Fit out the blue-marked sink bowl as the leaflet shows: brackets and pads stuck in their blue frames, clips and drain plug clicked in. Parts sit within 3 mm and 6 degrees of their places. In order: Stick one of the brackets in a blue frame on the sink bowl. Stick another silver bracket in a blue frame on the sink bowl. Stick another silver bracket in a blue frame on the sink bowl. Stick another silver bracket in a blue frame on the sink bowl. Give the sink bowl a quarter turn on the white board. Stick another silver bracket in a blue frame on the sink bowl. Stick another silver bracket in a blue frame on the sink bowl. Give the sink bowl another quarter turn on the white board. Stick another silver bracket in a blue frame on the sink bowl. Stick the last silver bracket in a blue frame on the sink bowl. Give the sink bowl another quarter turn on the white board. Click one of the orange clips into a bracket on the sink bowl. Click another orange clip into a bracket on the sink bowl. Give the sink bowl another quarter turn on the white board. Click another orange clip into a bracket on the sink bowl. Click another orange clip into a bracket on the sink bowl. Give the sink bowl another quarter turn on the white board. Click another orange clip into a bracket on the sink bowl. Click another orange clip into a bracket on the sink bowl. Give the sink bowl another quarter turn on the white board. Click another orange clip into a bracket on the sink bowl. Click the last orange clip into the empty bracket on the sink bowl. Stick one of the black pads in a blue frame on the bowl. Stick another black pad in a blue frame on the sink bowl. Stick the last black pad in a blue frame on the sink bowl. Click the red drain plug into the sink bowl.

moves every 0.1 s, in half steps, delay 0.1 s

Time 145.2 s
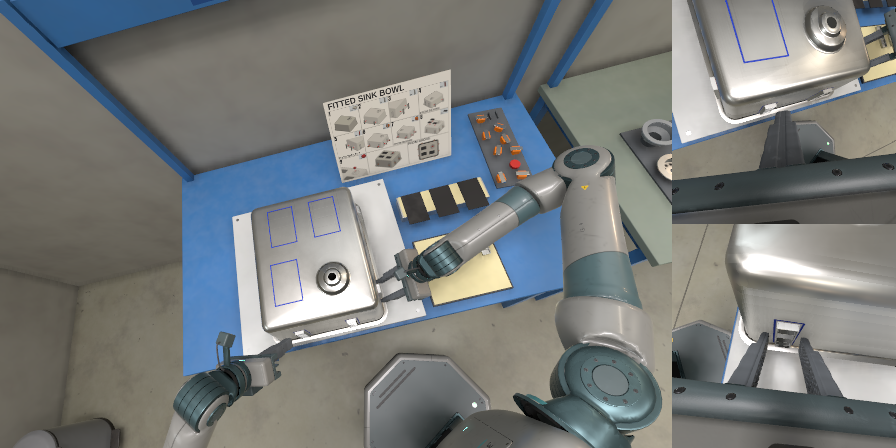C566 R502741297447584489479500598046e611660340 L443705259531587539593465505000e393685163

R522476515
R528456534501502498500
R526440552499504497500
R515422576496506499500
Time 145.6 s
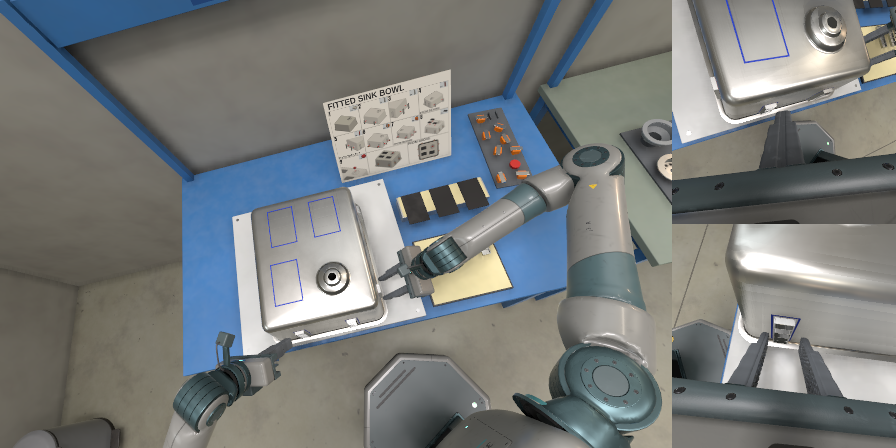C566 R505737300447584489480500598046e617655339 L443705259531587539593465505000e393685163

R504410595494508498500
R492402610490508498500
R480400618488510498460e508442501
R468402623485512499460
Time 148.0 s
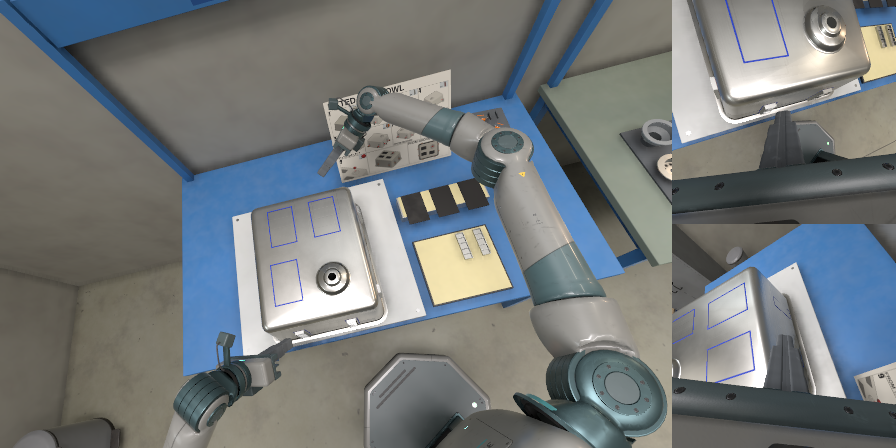C566 R460705380437571468512550586000e567649346 L443705259531587539593465505000e393685163

R504524495 L499524502502500501500
R505550493 L500550506
R507574486e495538496 L499574515
R506578479e502538494 L496578522503500499500
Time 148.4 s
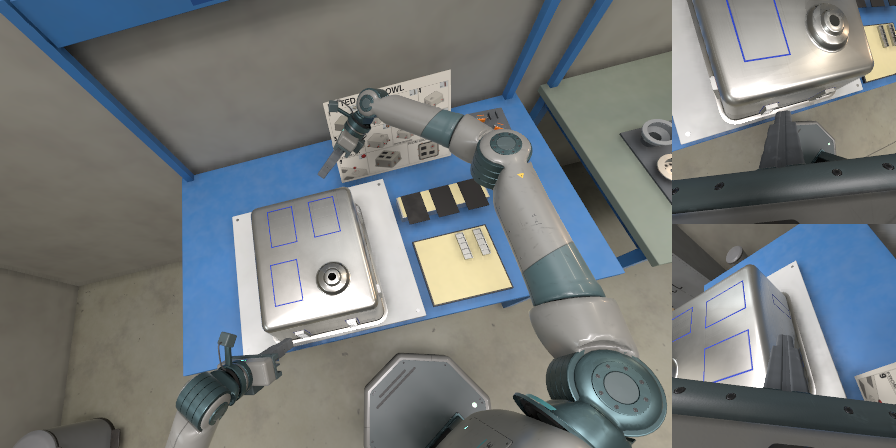C566 R460710380437571468512550586000e567652346 L443710259530587539593465505000e395688161

R507566475e508534495 L496566524
R509546476e510522497 L496546522
R510522478 L494524517
R514510484 L490510511
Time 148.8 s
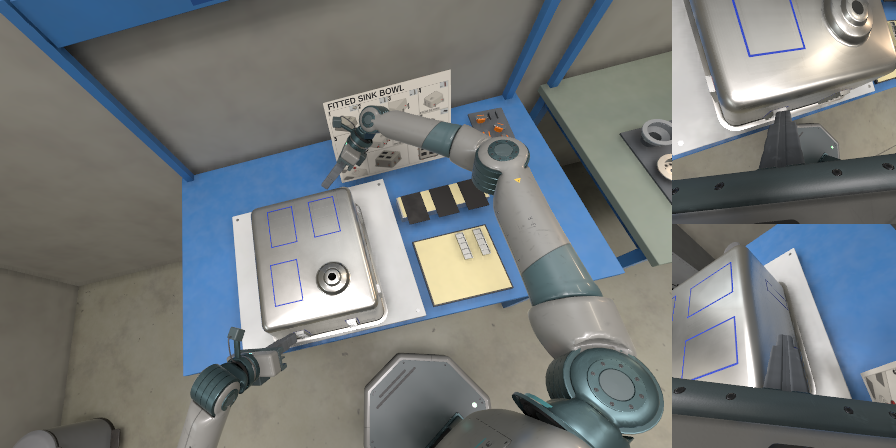C566 R461721376437571468513550586000e570656346 L442721264531586540593464505000e397693161

R519500488 L482502508
R526498488 L476498508
R532498488 L466498511
R538500484 L458498515
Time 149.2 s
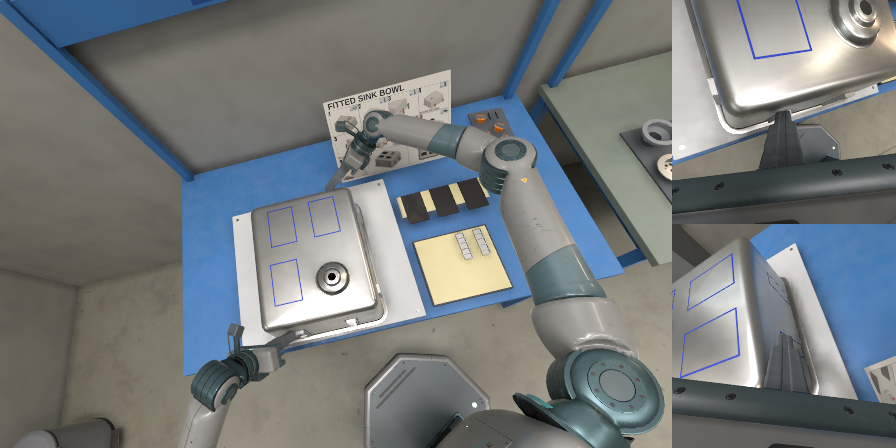C566 R464721375437571469513549586000e574656346 L439721265532586539593464504000e397693162

R544500480 L455500518
R547502477 L455500520
R546502472 L458496523
R546502468 L459494525
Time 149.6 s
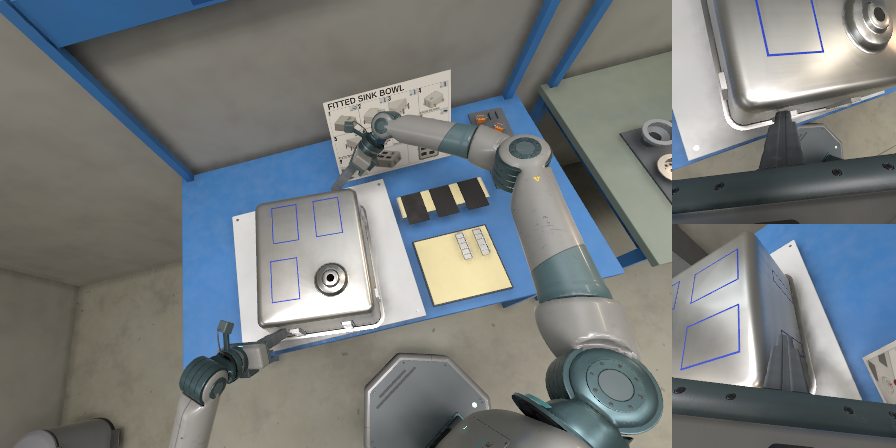C566 R471721374436571470514548587000e583655346 L432722267532587538593464505000e396691162

R543502464 L461496526
R542502462 L460496528
R538502461e536494496 L462496529
R537502458 L461496531
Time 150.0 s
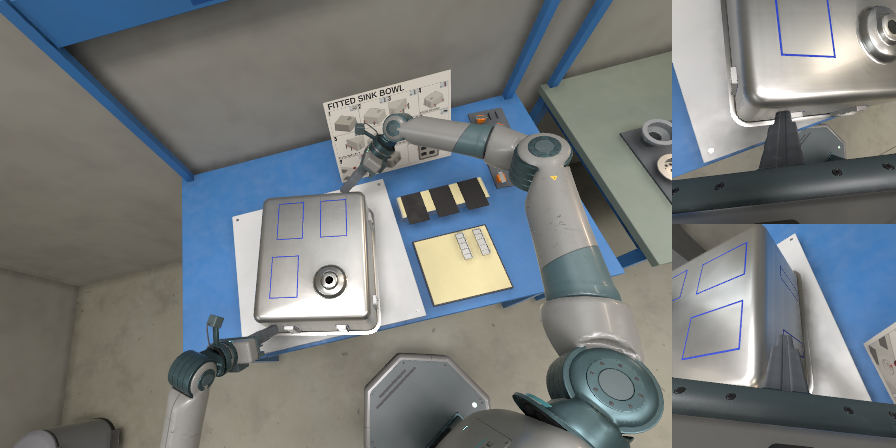C566 R477721372436571471514548587000e591654345 L426722269532587538593464505000e395690164

R535502455 L465494532
R534502453 L464494534
R532502452 L466496535
R532502452 L468496535
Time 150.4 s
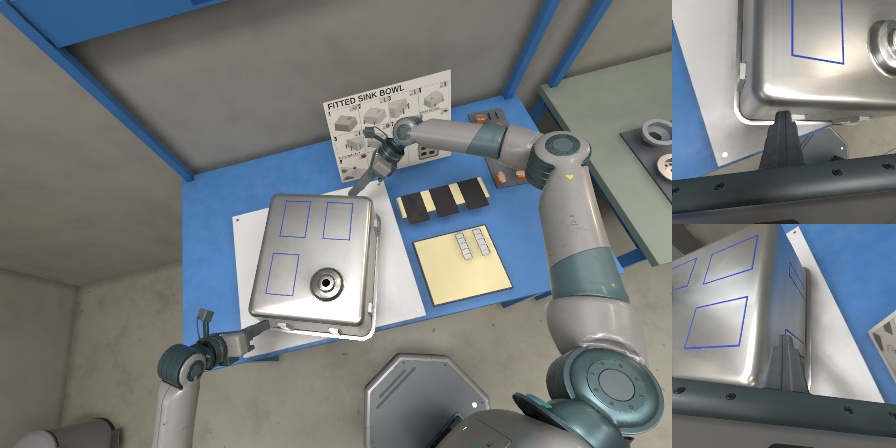C566 R483721368436571471514548587000e599653344 L420721273531587538593464505000e395689166

R531502450 L469496538
R529502449 L471496538
R525502448 L473496539
R525502448 L473496539
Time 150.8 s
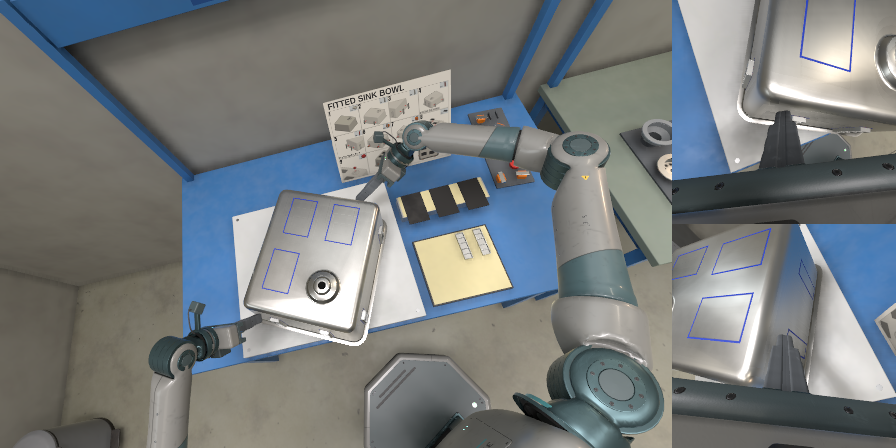C566 R489721363437572471514548587000e606652343 L414721277531587538593465505000e395688170

R524502445 L475496540
R524502445 L476496542
R522502444e526494492 L478496543
R521502444 L478496543
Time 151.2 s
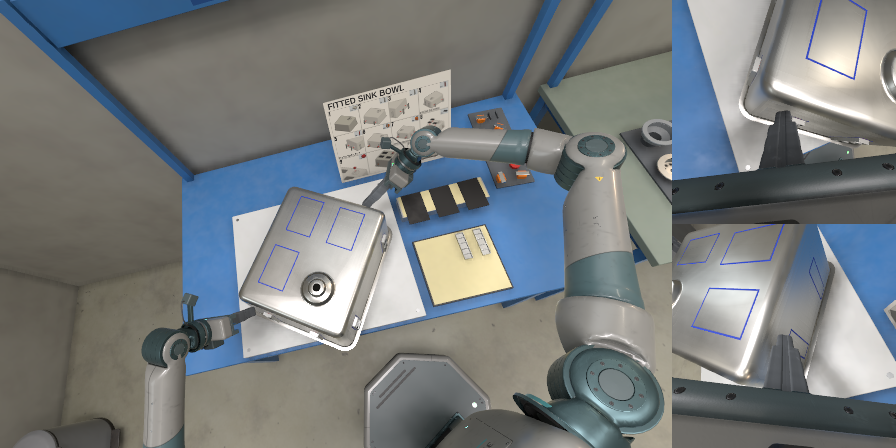C566 R494721358437572471514548587000e611651341 L409721282531587538594465505000e395687175

R520500445 L480496544
R520500445 L482496544
R518500445 L483496547
R518500445 L485496548
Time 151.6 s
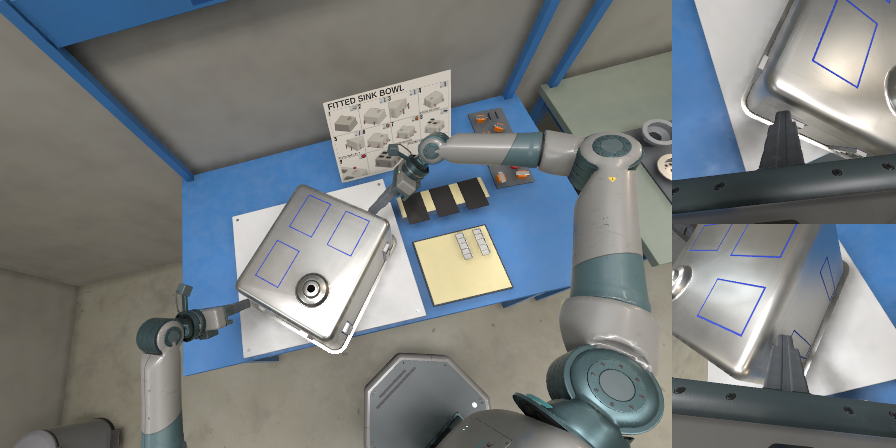C566 R498721352437572470514548587000e617650339 L405721287531587538594465505000e395685181

R516500444 L487496548
R514500443 L487496546
R512502443 L489496549
R512500443 L490498550
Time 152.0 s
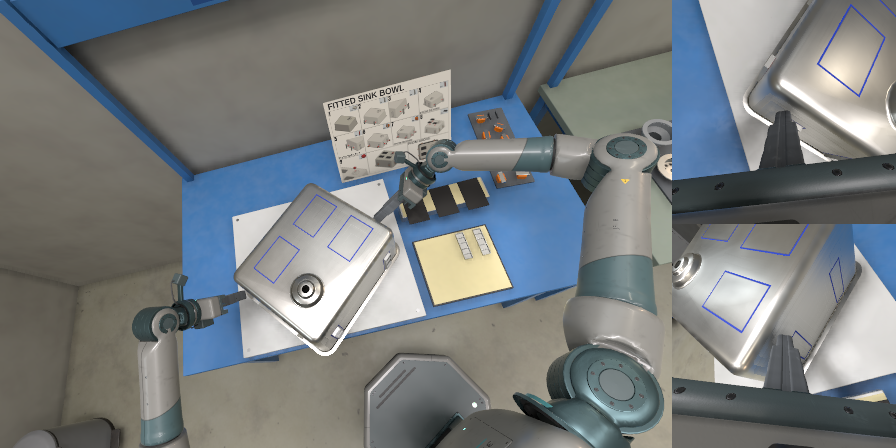C566 R502721345437572470514548586000e622649337 L401721294531587539593465505000e396684188

R508500443 L493496549
R508500443 L495496549
R506500443 L497496550
R505502440 L499496551
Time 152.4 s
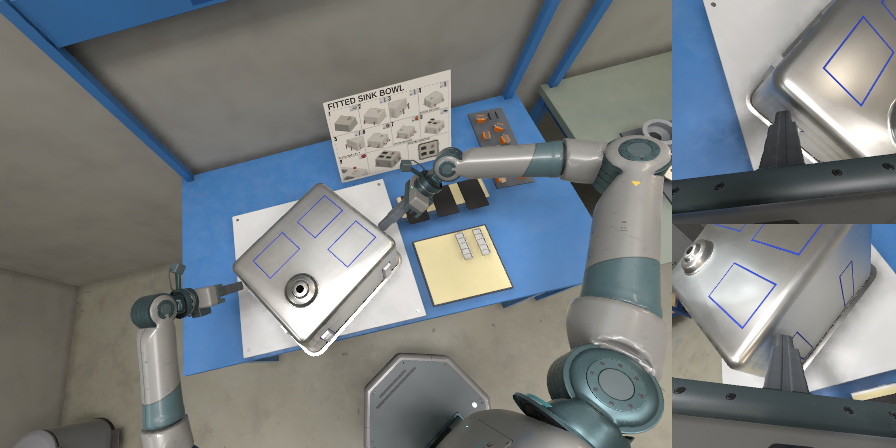C566 R504721339437571470514549586000e626649335 L398721300530587539593465505000e398681194

R505502440 L500498551
R500502441 L501496549
R498502440 L504496553
R496502441e499494502 L505496551
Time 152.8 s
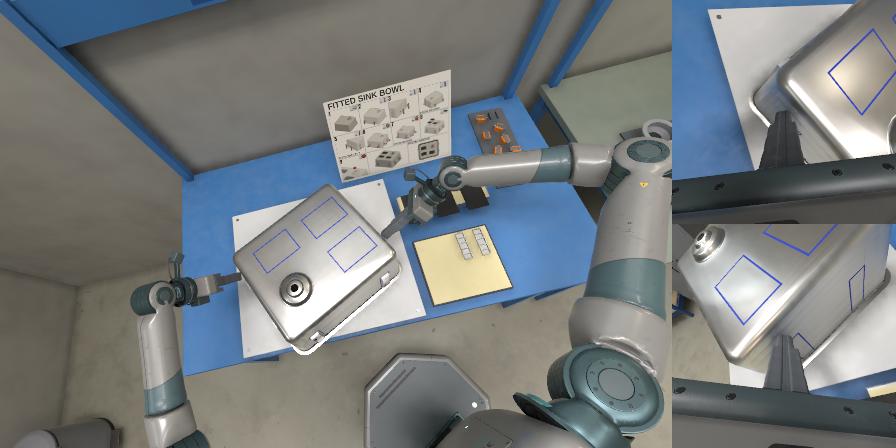C566 R506721332437571470514549586000e629648334 L396721308530587539594465506000e400679202

R497502439 L507496551
R494502440 L509496550
R492502440 L512496549
R490504441 L514496550
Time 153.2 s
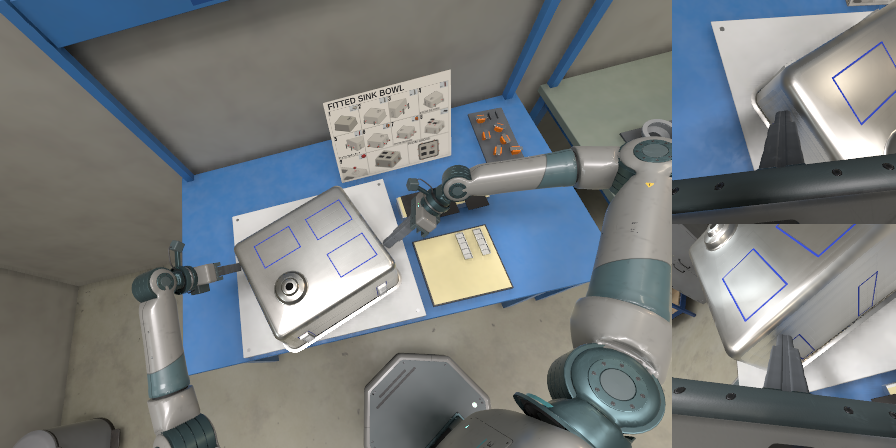C566 R507720324436571470514549586000e630647333 L395721315530587539594465506000e403676209

R490504439 L515496552
R487504442 L518496551
R486504444 L521496548
R485504448 L520498544
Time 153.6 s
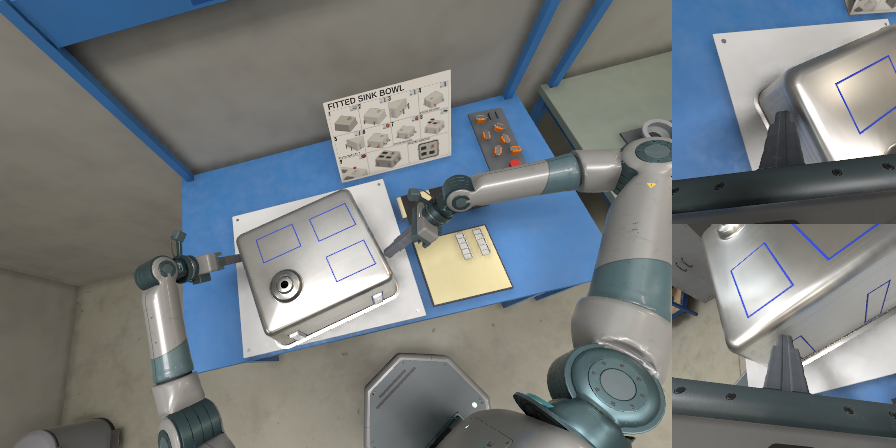C566 R507720317437571469513549586000e631647333 L395721322530587539594465506000e406672217

R485504454 L520498537
R487504461 L519498530
R487504472
hold
